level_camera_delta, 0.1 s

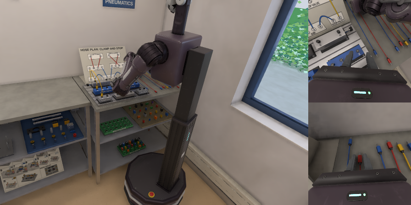R -103 757 1820, -48 57 67, 81 0 58, 22. L -48 640 1483, -1 82 57, 100 0 2, 40. Base. Camera 1612, 7 51 86, 99 -14 0

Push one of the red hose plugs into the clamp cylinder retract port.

R501500500500500500495 L500500500 B500500500
